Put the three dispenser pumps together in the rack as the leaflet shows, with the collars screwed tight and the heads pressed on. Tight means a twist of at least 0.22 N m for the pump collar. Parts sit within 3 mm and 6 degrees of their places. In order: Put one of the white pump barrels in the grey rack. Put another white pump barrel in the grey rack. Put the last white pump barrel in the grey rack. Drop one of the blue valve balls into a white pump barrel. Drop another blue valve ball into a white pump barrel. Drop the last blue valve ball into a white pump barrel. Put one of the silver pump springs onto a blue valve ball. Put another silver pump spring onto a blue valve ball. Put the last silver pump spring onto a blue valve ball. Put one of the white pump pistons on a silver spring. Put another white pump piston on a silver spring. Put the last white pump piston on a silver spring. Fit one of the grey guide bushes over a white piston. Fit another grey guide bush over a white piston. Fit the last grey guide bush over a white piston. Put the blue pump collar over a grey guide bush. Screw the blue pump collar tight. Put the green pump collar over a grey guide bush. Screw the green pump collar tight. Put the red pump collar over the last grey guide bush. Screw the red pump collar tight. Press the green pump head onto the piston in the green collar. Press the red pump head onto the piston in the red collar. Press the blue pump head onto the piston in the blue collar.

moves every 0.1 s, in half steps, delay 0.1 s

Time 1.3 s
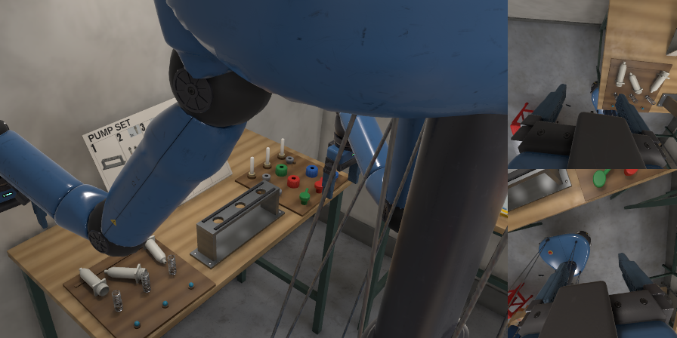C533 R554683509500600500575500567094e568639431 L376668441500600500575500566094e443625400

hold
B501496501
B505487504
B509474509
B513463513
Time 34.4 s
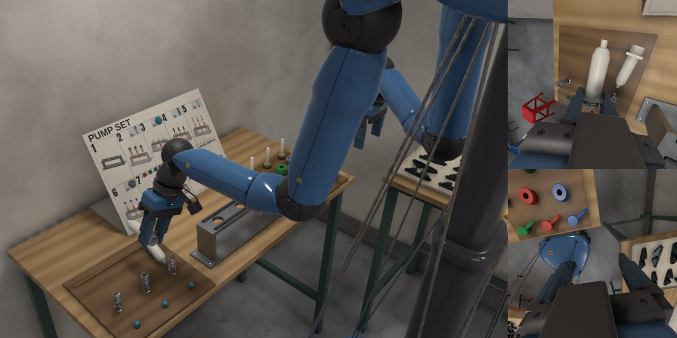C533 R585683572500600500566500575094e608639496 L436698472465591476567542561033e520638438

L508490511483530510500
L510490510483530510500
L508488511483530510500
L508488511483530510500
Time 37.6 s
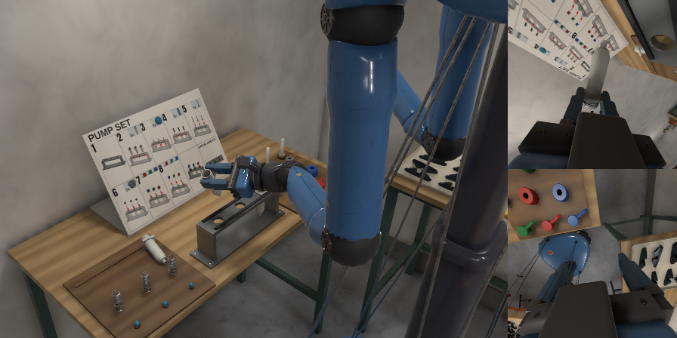C533 R585683572500600500566500575094e608639496 L469671505410522538472538412033e538637408

L537488520484524519500
L540490518484524519500
L540490518484524522500
L542490517484526522500
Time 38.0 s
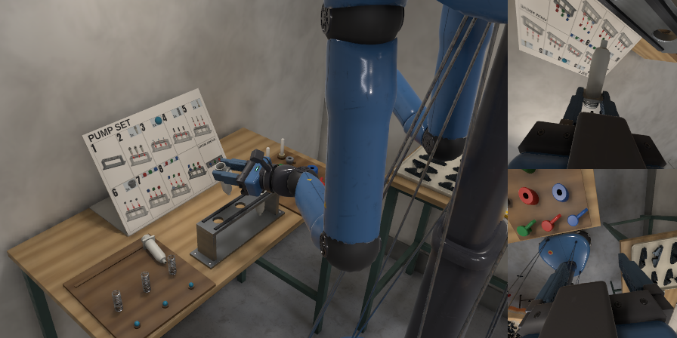C533 R585683572500600500566500575094e608639496 L477669510415514551452521415033e536636404

L543492515484524522500
L539494513487522519500
L534500510489518515500
L525514507491512511500
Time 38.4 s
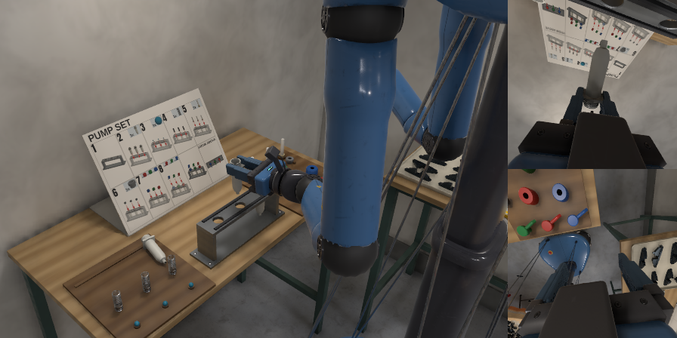C533 R585683572500600500566500575094e608639496 L486668513423509563437503423033e534635400

L514528505496508508500
L504530502
L498526501
L498514501
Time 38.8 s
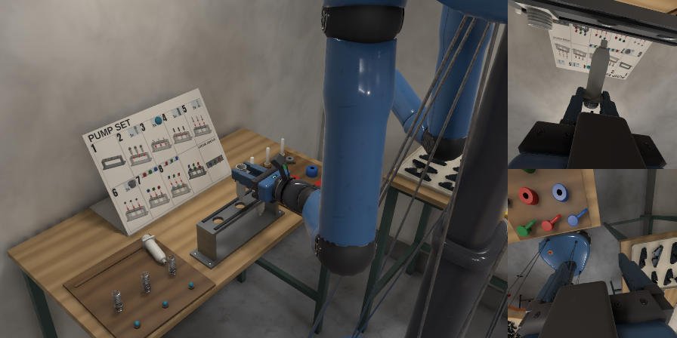C533 R585683572500600500566500575094e608639496 L488674513425507566434500425033e534636402

hold
hold
hold
L500502500
L500506500
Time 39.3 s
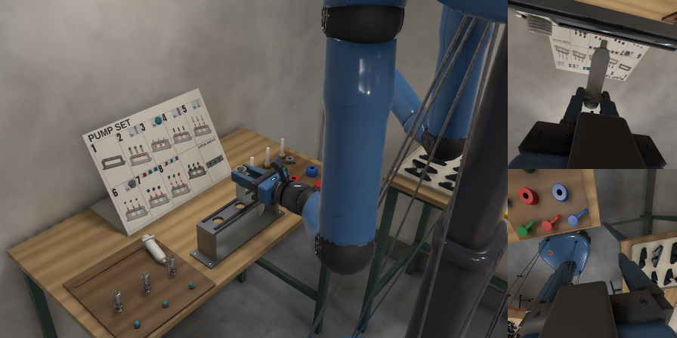C533 R585683572500600500566500575094e608639496 L488674513425507566434500425033e534636402

L502508499
L502510499
L500510500
L500510500
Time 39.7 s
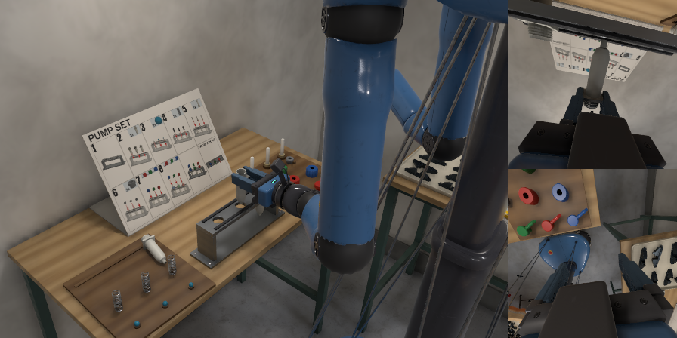C533 R585683572500600500566500575094e608639496 L488676513425507566434500425033e534636403

L500512500
L500512500
L500510500
L500510500
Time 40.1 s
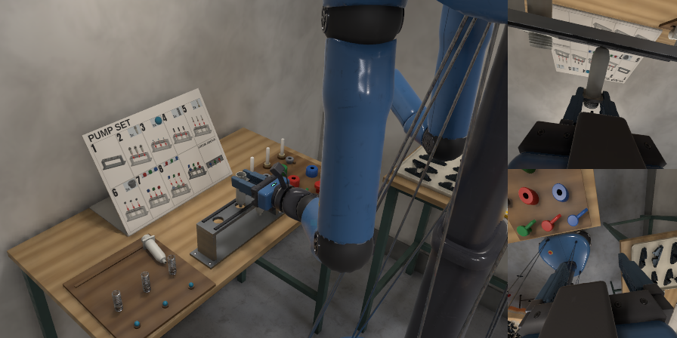C533 R585683572500600500566500575094e608639496 L488679513425507566434500425033e534636404

L500510500
L500510500
L500510500
L500510500
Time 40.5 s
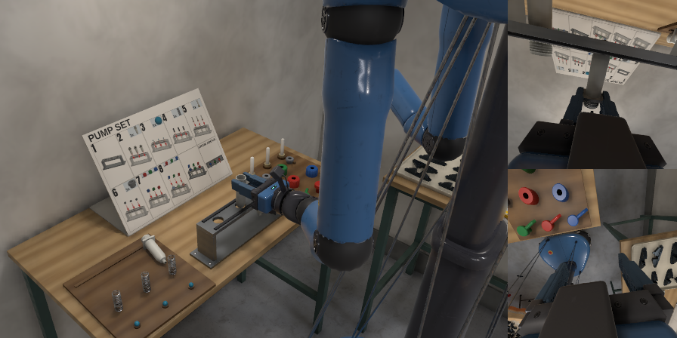C533 R585683572500600500566500575094e608639496 L488681513425507566434500425033e534637406

L500510500
L500510500
L500510500
L502512499
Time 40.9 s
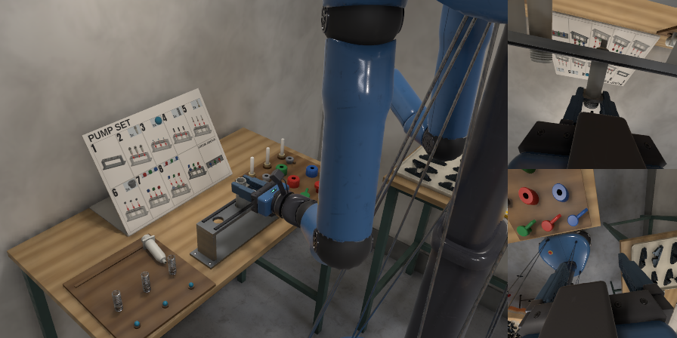C533 R585683572500600500566500575094e608639496 L488683513425507566434500425033e534637407

L502512499
L502512499
L500510497
L500510497
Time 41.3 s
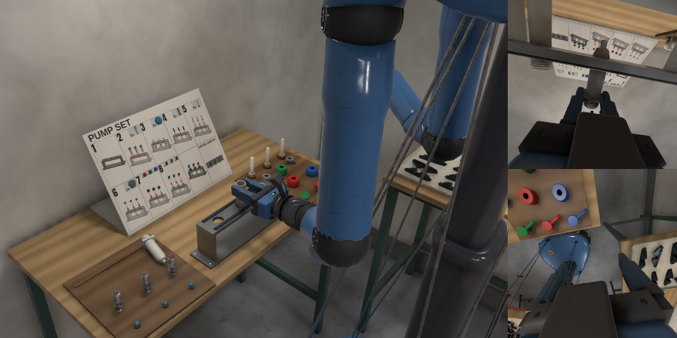C533 R585683572500600500566500575094e608639496 L488686513425507566434500425033e534637408

L502512499497500500500
L502512499
L502512499
L502512499
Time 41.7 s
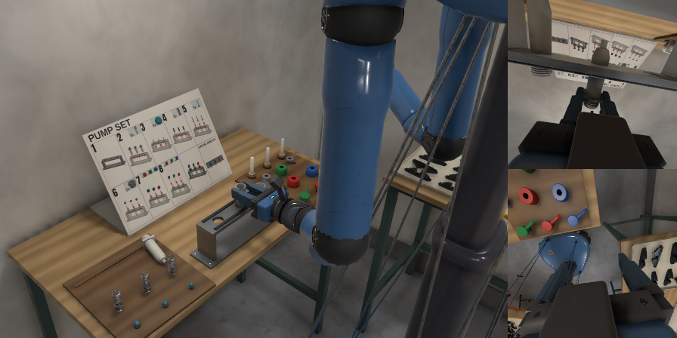C533 R585683572500600500566500575094e608639496 L488688514425507566434499425033e534638410

L502512499
L502510499
L502510499
L500512497
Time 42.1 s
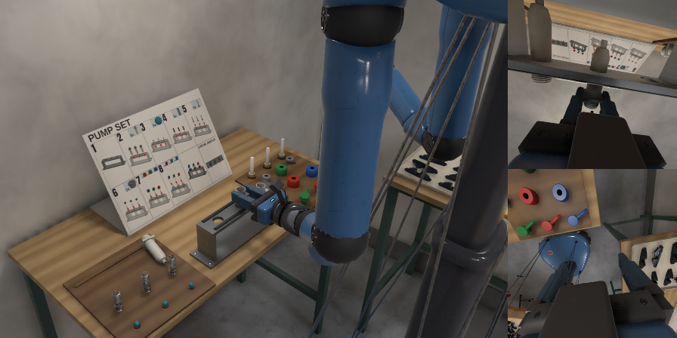C533 R585683572500600500566500575094e608639496 L488691514425507566434499425033e533638411

L500512497
L502510499
L502510499
L502512499
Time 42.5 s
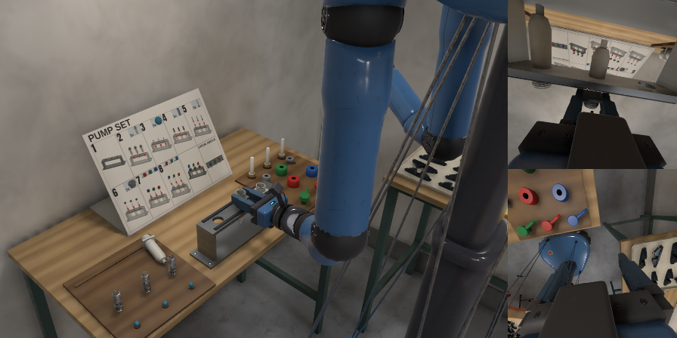C533 R585683572500600500566500575094e608639496 L488693514425507566434499425033e533638413

L500510497
L500508497
L500506497
L500504497
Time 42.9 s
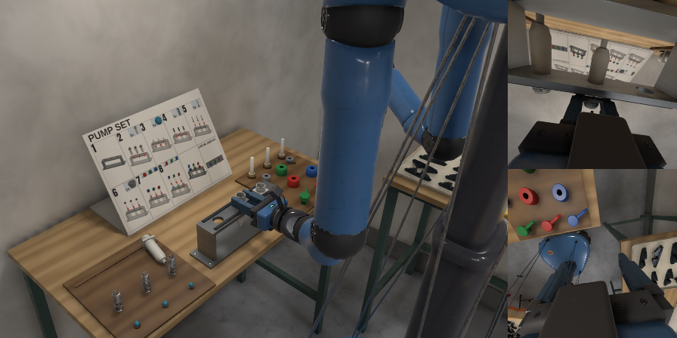C533 R585683572500600500566500575094e608639496 L488695514425507566434499425033e533639414

hold
hold
L500500497500500500514
L500500497500500500507
hold
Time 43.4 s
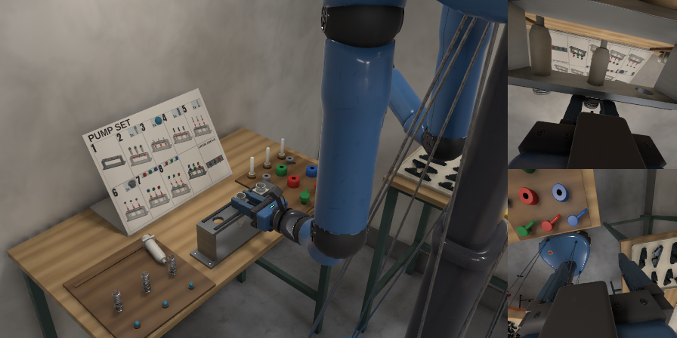C533 R585683572500600500566500575094e608639496 L488696514425507566434499425033e533639415

hold
hold
hold
hold
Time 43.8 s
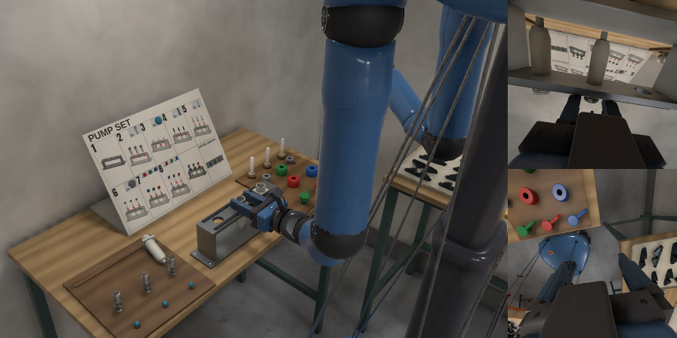C533 R585683571500600500566500575094e608639496 L488696513425507566434499425040e533639414

hold
hold
L501484502500500500506
L501466502
